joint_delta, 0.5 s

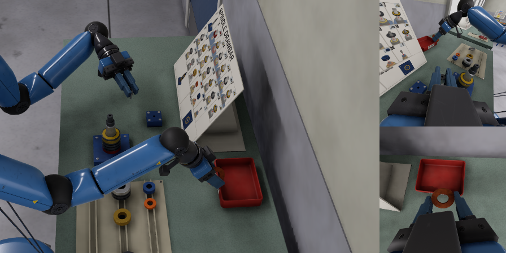R joints -17 35 74 -1 -74 2, 730 -26 947, 55 15 -82, 26 -97 0, 55. L joints 34 12 104 75 -104 -67, 517 259 1019, 43 -83 -34, -89 -46 0, 14. Torso joints 675. Base. Camera 451 -1014 2175, 14 69 -71, 99 -13 6

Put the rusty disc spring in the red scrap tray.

R506626245503631497490 L500500500500500500486 B500500500
